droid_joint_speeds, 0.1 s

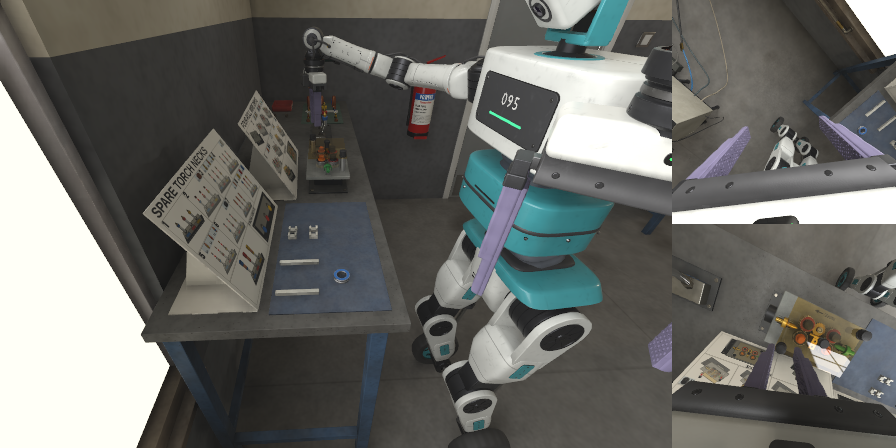R joints 74 67 -49 61 -109 109 157, 460 -596 196, 0 0 -100, -20 98 0, 35. L joints 155 79 -121 118 -64 114 -89, 307 378 323, 0 0 -100, 76 -65 0, 128. Torso joints 388. Base. Camera 532 523 542, -11 -80 -59, -99 13 1

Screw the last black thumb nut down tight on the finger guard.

[-0.33, 0.61, 0.16, 0.84, 0.48, 0.05, 0.16, 0.67, 0.00, 0.01, 0.00, 0.00, 0.00, 0.01, 0.00, 0.00, 0.000, 0.000, 0.000, 0.00]
